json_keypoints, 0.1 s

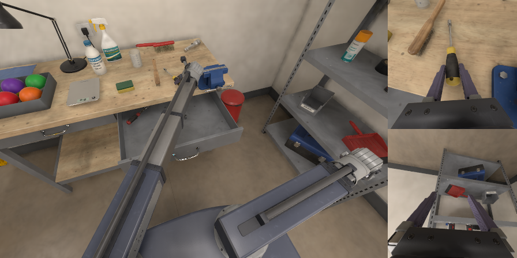R 108 -733 915, 7 -64 -77, 99 10 0, 80. L 864 -212 929, 68 20 -71, 28 -96 0, 33. Camera 31 -26 1552, 58 -20 -79, -32 -95 0
{"right": {"points": [100.2, -656.6, 1006.4, 58.3, -738.6, 914.6, 157.8, -728.4, 914.6]}, "left": {"points": [782.5, -236.2, 1013.9, 871.6, -237.8, 929.3, 856.9, -187.1, 929.3]}}

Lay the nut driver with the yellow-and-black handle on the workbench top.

{"right": {"points": [100.5, -656.7, 1000.7, 58.6, -738.6, 908.9, 158.1, -728.5, 908.9]}, "left": {"points": [782.2, -236.2, 1008.6, 869.9, -232.6, 924.2, 858.1, -192.0, 924.2]}}
